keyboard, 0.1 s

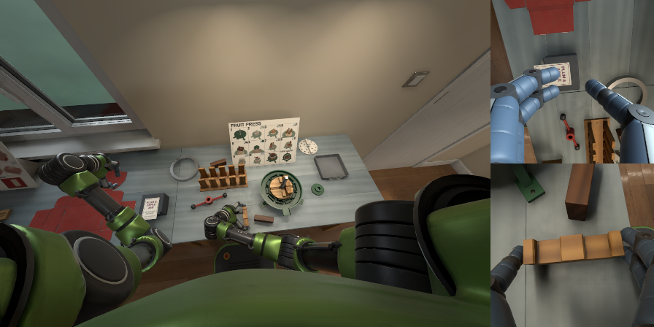R -1 912 210, 64 77 7, 11 0 -99, 104, tips 0 -60 145, 12 61 147, -12 61 146. L -558 635 302, -17 99 1, 7 0 100, 29, tips 0 24 145, 12 -23 146, -12 -22 147. Base. Head -6 59. Camera 950, 0 86 51, 100 0 0

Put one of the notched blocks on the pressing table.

R> r10 z18 thumb 0 -5 0 index 0 3 0 middle 0 2 0 L> x1
